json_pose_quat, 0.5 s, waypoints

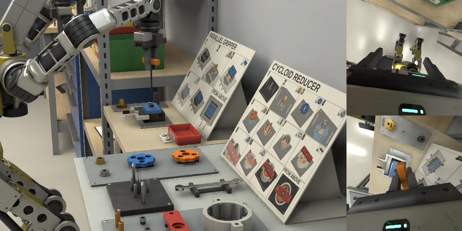R 465 -275 169, 0 0 -100, 90 44 0, 17. L 255 113 224, 0 0 -100, 0 -100 0, 110. Base. Camera -194 -2085 584, 36 89 -29, 92 -38 -1
{"right": {"position": [0.465, -0.275, 0.169], "rotation": [0.002, 0.531, 0.848, 0.001], "gripper": 0.017}, "left": {"position": [0.255, 0.113, 0.224], "rotation": [0.000, -1.000, 0.000, 0.000], "gripper": 0.110}, "base": [0.000, 0.000, 0.000]}

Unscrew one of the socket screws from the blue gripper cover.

{"right": {"position": [0.456, -0.288, 0.167], "rotation": [-0.001, 0.684, 0.729, 0.002], "gripper": 0.000}, "left": {"position": [0.255, 0.114, 0.224]}}
